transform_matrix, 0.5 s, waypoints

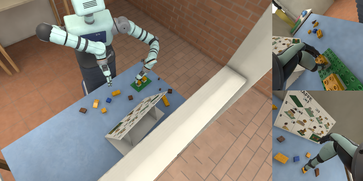R 484 3 246, 0 0 -100, 100 0 0, 81, tips 13 -10 103, 18 89 104, 3 89 105. L 438 249 50, 0 -2 -100, -42 91 -1, 27, tips 13 -19 104, 18 -58 105, 4 -59 105. Camera 1169 -124 1156, -50 24 -83, 36 93 6
right matrix: 0.002 1.000 -0.002 0.484 1.000 -0.002 -0.001 0.003 -0.001 -0.002 -1.000 0.246; gripper: 0.081; thumb: 0.013 -0.010 0.103; index: 0.018 0.089 0.104; middle: 0.003 0.089 0.105
left matrix: -0.906 -0.423 -0.002 0.438 -0.423 0.906 -0.016 0.249 0.009 -0.013 -1.000 0.050; gripper: 0.027; thumb: 0.013 -0.019 0.104; index: 0.018 -0.058 0.105; middle: 0.004 -0.059 0.105

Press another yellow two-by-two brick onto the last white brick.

right matrix: 0.002 1.000 -0.001 0.484 1.000 -0.002 0.000 0.003 0.000 -0.001 -1.000 0.246
left matrix: -0.903 -0.429 -0.002 0.438 -0.429 0.903 -0.016 0.249 0.009 -0.013 -1.000 0.048; gripper: 0.012; thumb: 0.014 -0.035 0.100; index: 0.018 -0.047 0.102; middle: 0.004 -0.053 0.104
